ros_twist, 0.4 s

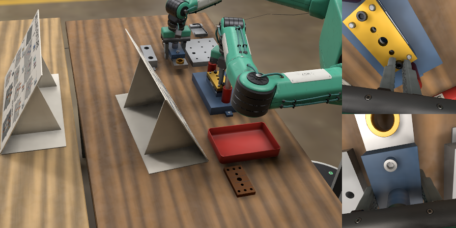R 701 -142 29, 0 0 -100, 92 39 0, 56. L 489 99 87, 0 0 -100, -93 36 0, 12. Camera 508 1461 958, 9 -79 -61, -99 -16 5

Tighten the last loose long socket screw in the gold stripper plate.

right_twist: {linear: {x: 0.000, y: 0.000, z: 0.000}, angular: {x: 0.00, y: 0.00, z: 0.00}}
right_gripper: {position: 0.046}
left_twist: {linear: {x: 0.001, y: 0.000, z: 0.001}, angular: {x: 0.00, y: -0.01, z: -1.95}}
left_gripper: {position: 0.000}
